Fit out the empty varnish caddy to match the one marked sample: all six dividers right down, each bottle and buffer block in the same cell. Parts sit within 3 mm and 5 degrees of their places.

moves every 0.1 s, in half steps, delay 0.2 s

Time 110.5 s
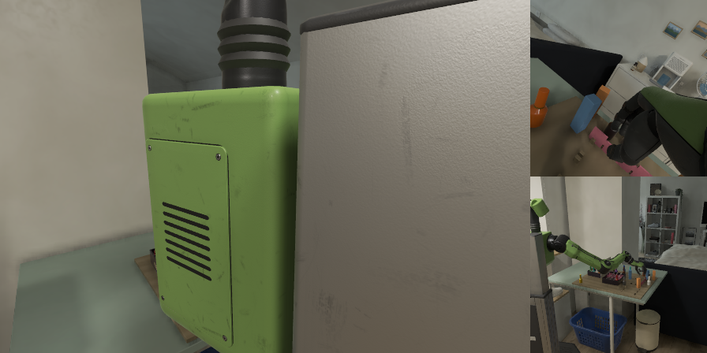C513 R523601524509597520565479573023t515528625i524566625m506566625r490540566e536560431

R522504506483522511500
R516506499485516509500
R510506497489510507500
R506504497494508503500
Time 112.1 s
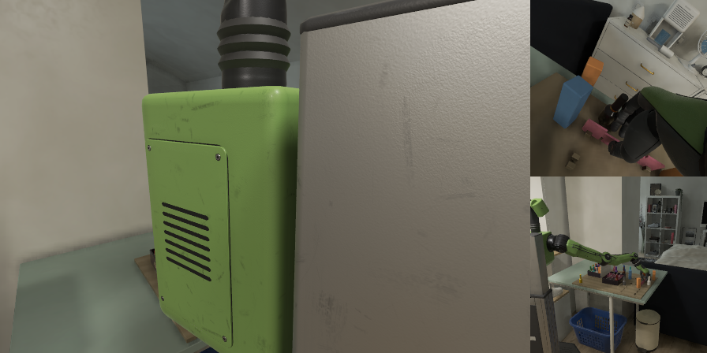C513 R529613525498600502580500559013t515534624i524562625m506561625r490540566e524554436

Rt500504500i500494500m500495500
Rt500504500i500495500m500495500
Rt500504500i500494500m500495500
Rt500501500i500497500m500499500
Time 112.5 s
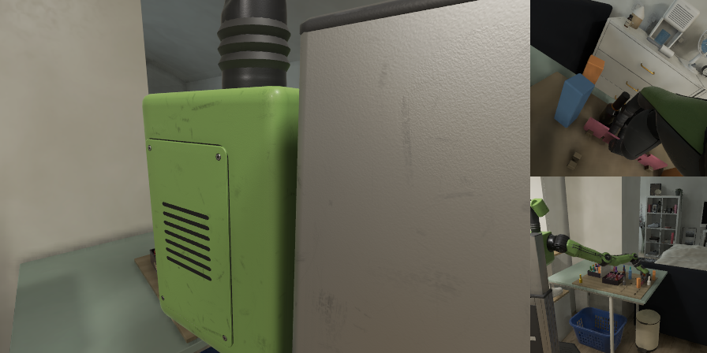C513 R529613525498600502580500559003t515538624i524556626m506555626r490540566e524554436

Rt500505498i499497499m500498499r500500499
Rt501510496i499496498m500497497r500500497
Rt501513495i499496497m499495496
Rt501511496m499495497r500500497
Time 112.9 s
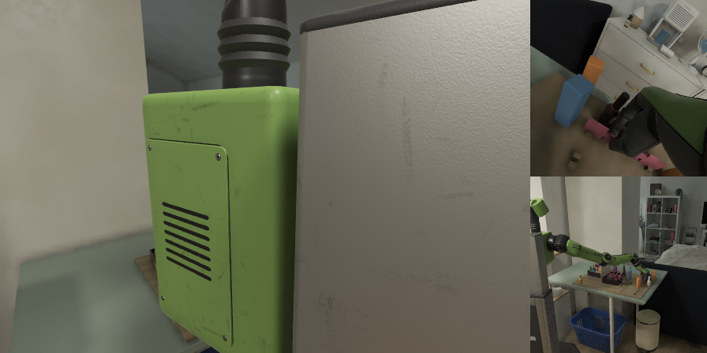C513 R529613526498600503580500559000t515538625i524553626m506553626r490540566e524554436

R500496500t501511497i498494498m499494498r500500497
R500484500e500482500
R500466500r500500497e500464500
R500452498e500456500
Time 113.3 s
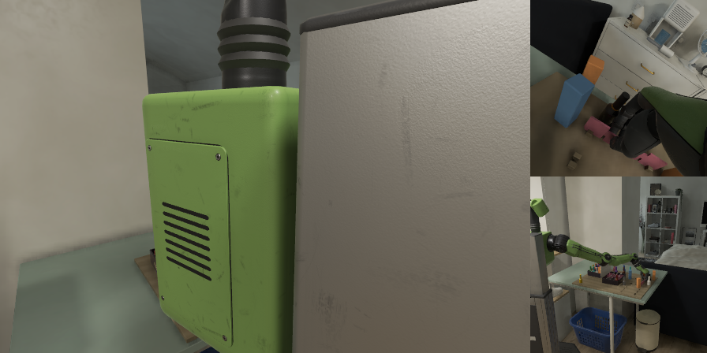C513 R529613526498600502580500559000t515540624i524553625m506553625r490541562e524553436

R500446498t501511496r500501497e502454500
R500448498e502454500
R500454500e500456500
R500460500r500501498e498456500
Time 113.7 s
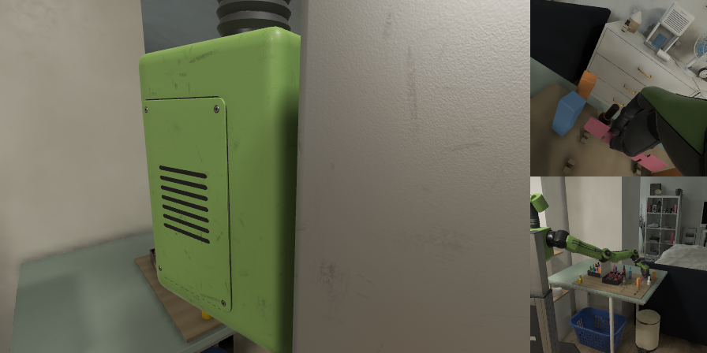C513 R529602526498600503581500559000t515540624i523553626m506553625r490541559e524543436

R500470498e498460500
R500484498
hold
hold
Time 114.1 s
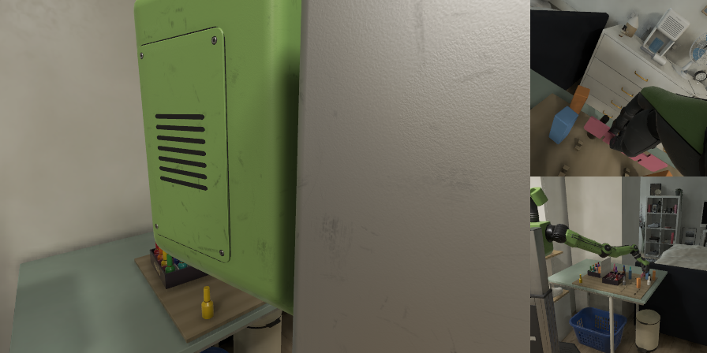C513 R529594525498600502580500559000t515540624i523553626m506553625r490542556e524535436

hold
hold
R498496500504496496500
R494494501509490493500t501509497i499495498m500495498r500501499
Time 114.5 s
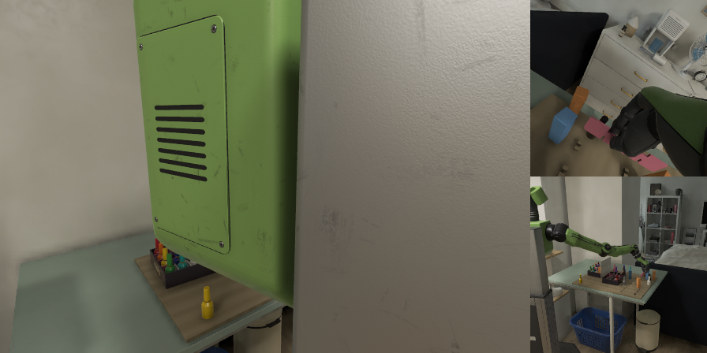C513 R529594526498600502580500559000t515540624i523553626m506553625r490542556e524535436

R488494497511484491500t501508497m500496498
R481492490515480487500t501507497i500496498
R476492482515474487500t500507498r500500501
R472492473515472487500i500497499m500497498
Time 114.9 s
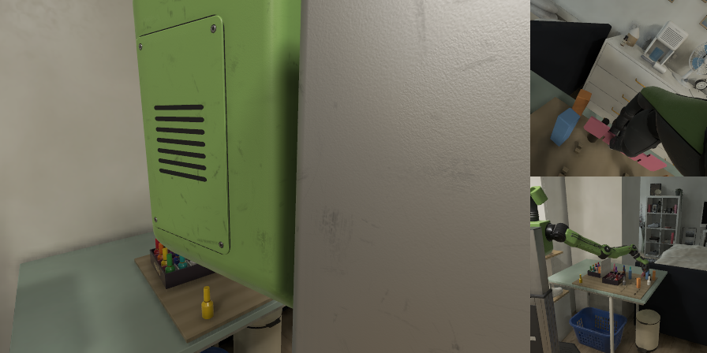C513 R527593526504599509574491566000t515539624i523553626m506553626r490543555e531542432

R471494467515470489500t500506498
R471496461513468489500r500499501
R472496455511468491500r500499501
R476496452509468491500m500497499
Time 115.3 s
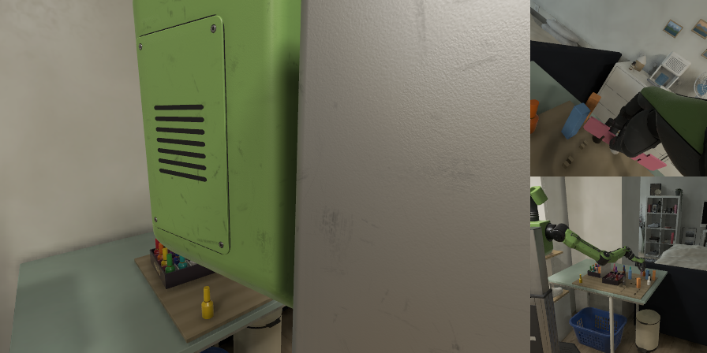C513 R522591520510597523557476579000t515539624i524553626m506553625r490543556e545547424

R482498450507468489500r500500501
R484500448505468488500
R484500448503468490500
R483500446501466490500t501506498
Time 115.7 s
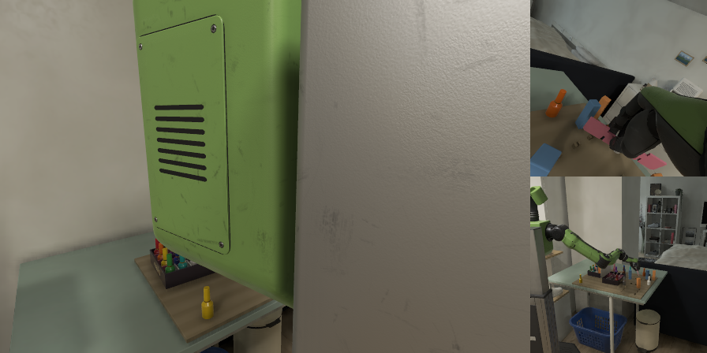C513 R518590509511594532533466588000t515539624i524553625m507553626r490542558e559543419

R475502448499466492500
R469502447499466494500
R465502447496464496500
R461502446494464497500
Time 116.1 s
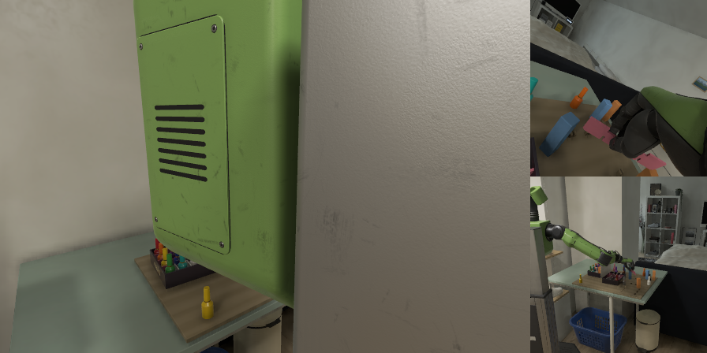C513 R512590496508593536504463593000t515539624i524553625m507553626r490542558e569533418

R461504446494466499500
R463506444492466501500
R463506443490466501500
R465506443488466499500
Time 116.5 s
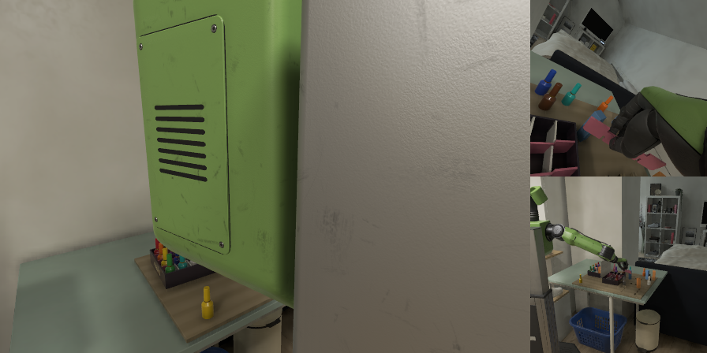C513 R503590484500594533478467592000t515539624i524553625m507553626r490542558e573522421

R467508443486468499500
R469512445484468499500
R473516447482468498500
R478518450480472496500
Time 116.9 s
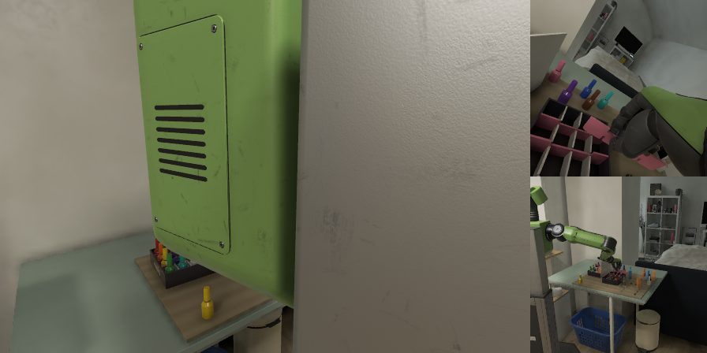C513 R495592471494597523456477587000t515539624i524553625m507553626r490542558e570509427

R485518461480476496500
R492518475484480497500
R497514488488486497500
R500510498492492497500
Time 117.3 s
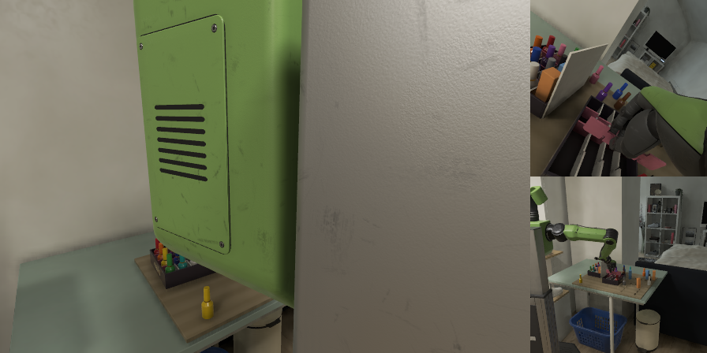C513 R492595463493599510441488580000t515539624i524553625m507553626r490542558e564500432

R500504500496496498500
hold
R500500500
hold
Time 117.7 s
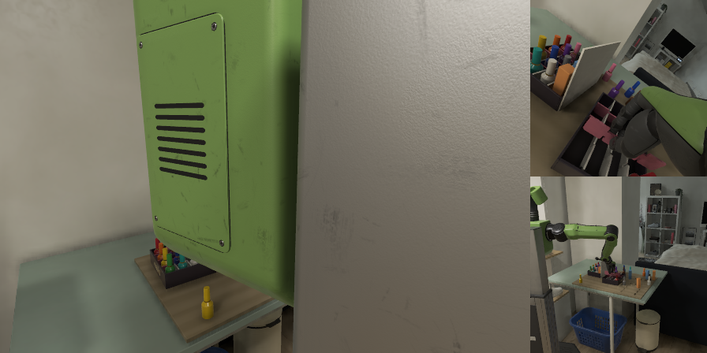C513 R492597462495600505436493577000t515539624i524553625m507553626r490542558e561497434

hold
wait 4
R498504500
R498516500e498516500
R500530500e500530500
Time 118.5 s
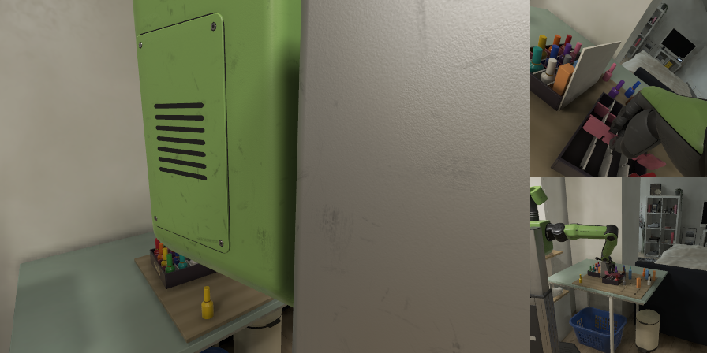C513 R492597462495600505436493577000t515539624i524553625m507553626r490542558e561497434

R500534502e500534500
R498524502e498524500
R498508500
hold
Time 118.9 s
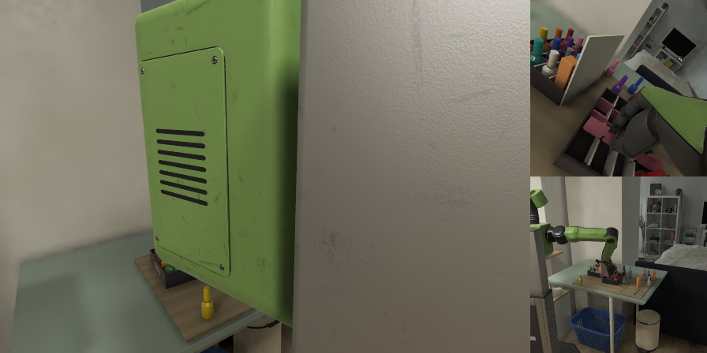C513 R492604462494600505436493577000t516539624i524553626m507553625r490542558e561504434

hold
hold
hold
R500500498
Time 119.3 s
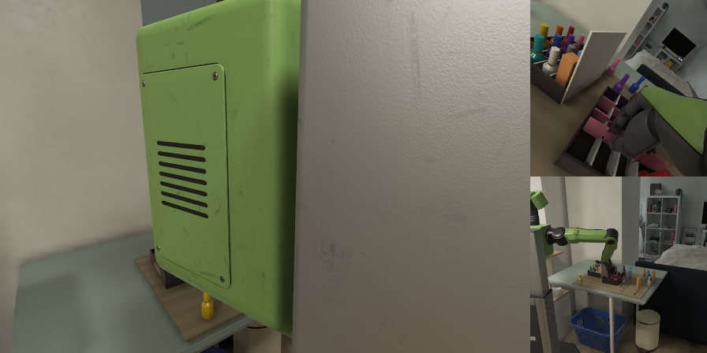C513 R492604462495600505436493577000t516539624i524553626m507553625r490542558e561504434

R500500496
Rt502506499m499496498r500500501
hold
hold
hold
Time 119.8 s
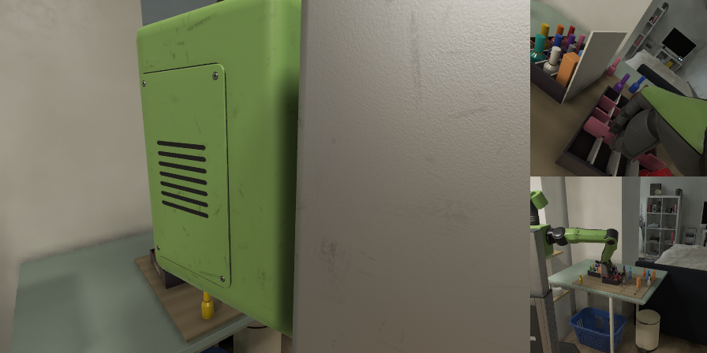C513 R492604461495600505436493577000t516539625i524553626m506553625r490542559e561504434

hold
R500498498
hold
hold
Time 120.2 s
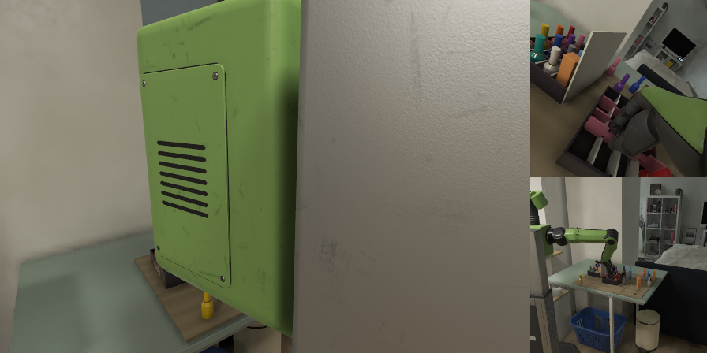C513 R492604461495600505436493577000t516539625i524553626m506553625r490542559e561504434

hold
R500500500
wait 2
R500500502t500506498m500497499
R500500502502500498500
hold
R500500500500500500500
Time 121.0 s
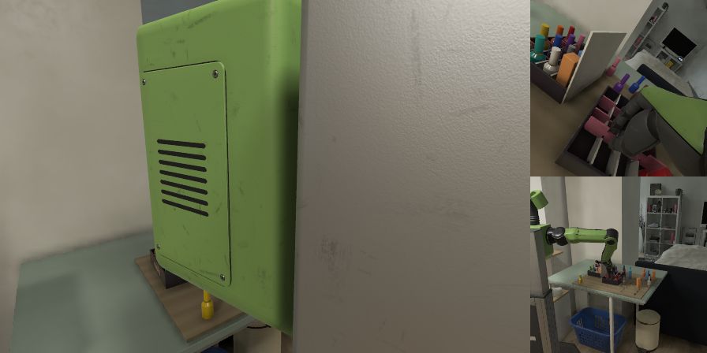C513 R492604462495600505436493577000t516539625i524553626m506553626r490542559e561504434

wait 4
R500500500
R500502500
R500506500
R500506500
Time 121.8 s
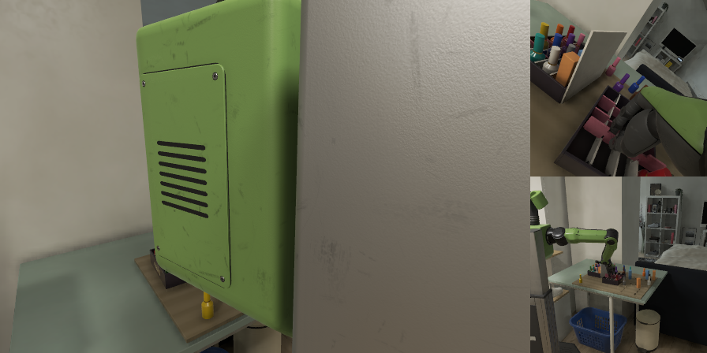C513 R492604462495600505436493577000t516539625i524553626m506553626r490542559e561504434

R500506500
R500508500
R500510500
R500510500
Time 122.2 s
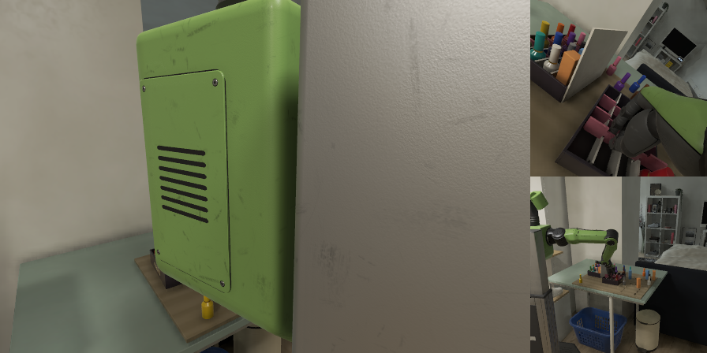C513 R492605461495600505436493577000t516539625i524553626m506553626r490542559e561506434

R500510500
R500510502
R500510500
R502508500
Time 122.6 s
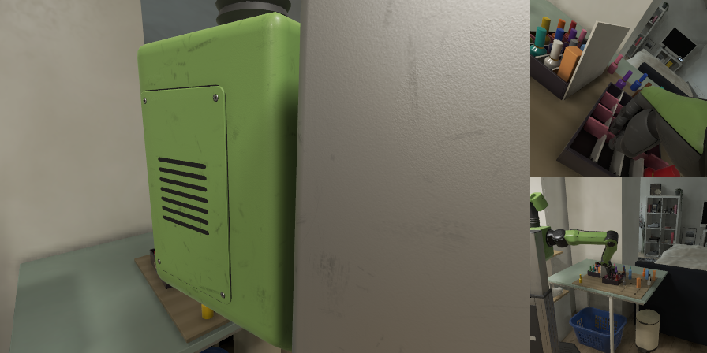C513 R492608462495600505436493577000t516539624i524553626m506553626r490542559e561508434

R500496500
hold
hold
hold
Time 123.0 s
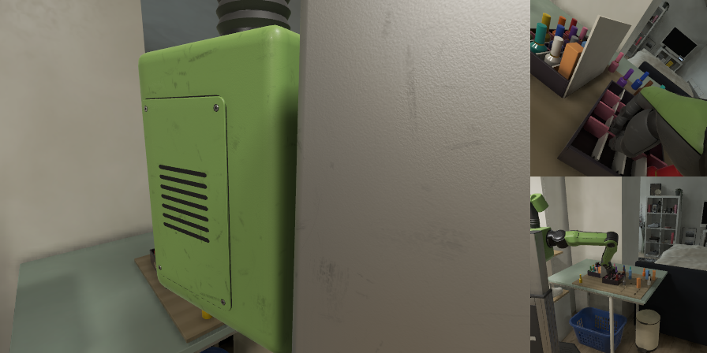C513 R492608462495600505436493577000t516539624i524553626m506553626r490542559e561508434

hold
hold
R498502500
R498504500
R500506500
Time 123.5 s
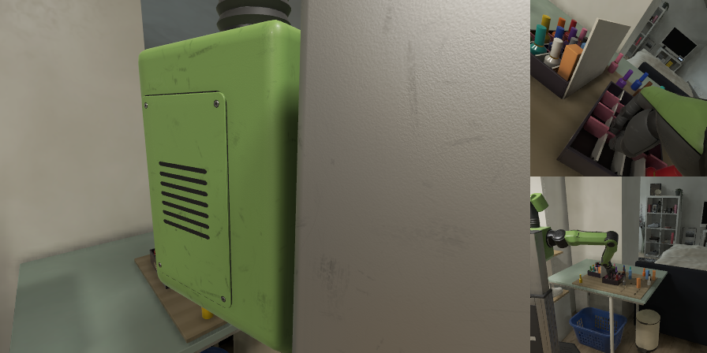C513 R492608462495600505436493577000t516539624i524553626m506553626r490542559e561508434

R500506500
R500506500
R500508500
R500508500
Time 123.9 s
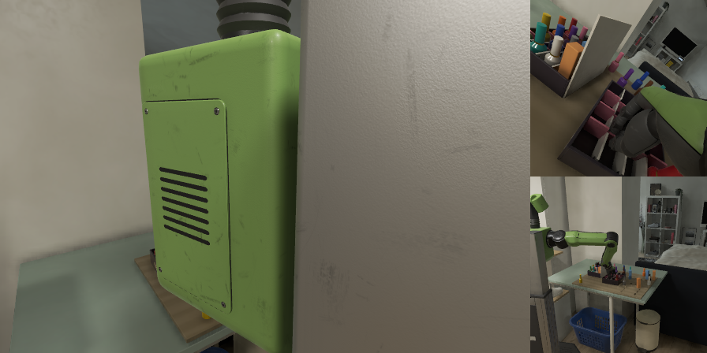C513 R492609462495600505436493577000t516539624i524553626m506553626r490542559e561509434

R498506500
R500506498
R500500500
hold
